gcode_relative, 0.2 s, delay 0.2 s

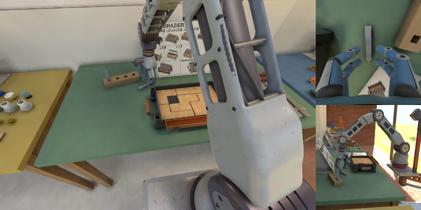R 897 151 46, -3 4 -100, 87 49 0, 36, tips 18 -26 147, 18 26 146, -18 26 146, -18 -25 146. Base. Camera 308 179 503, 65 -9 -76, -14 -99 0

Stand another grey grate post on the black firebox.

G91 G1 X0.4 Y-0.5 Z-4.9 A0.0 B0.0 C0.0 S35.9
